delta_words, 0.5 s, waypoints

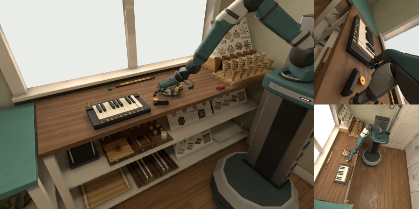R 33 515 902, -18 95 25, -98 -16 -11, 59, tips 15 -4 124, 15 97 126, 6 44 74. Base. Camera 574, 0 54 84, 100 0 0

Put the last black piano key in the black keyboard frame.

R left 1 down 33 tipaway 0 close 1t500500500i500500500m500500500 B499500500
